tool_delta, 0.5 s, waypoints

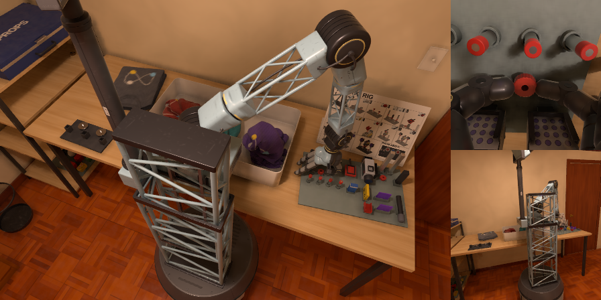R 449 1156 759, 0 100 0, -97 0 24, 23, tips 0 -26 157, 30 106 172, 0 21 160, -30 99 175. Base. Camera 1181, 0 79 61, 100 0 0

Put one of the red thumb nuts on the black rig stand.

R488512373500500500486t500504499i500502499m500495498r500500500 B500500500
